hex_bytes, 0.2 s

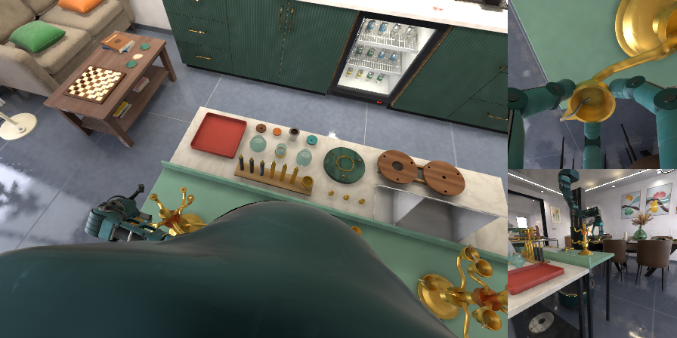R -420 796 201, 1 100 -1, 48 -1 -88, 40, tips 0 -28 152, 25 14 152, -25 14 152. Base. Camera 1719, 0 89 46, 100 0 0

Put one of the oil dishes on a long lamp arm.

80C7EA7FD7FB7FD822D40800800800800800800800800800800800800
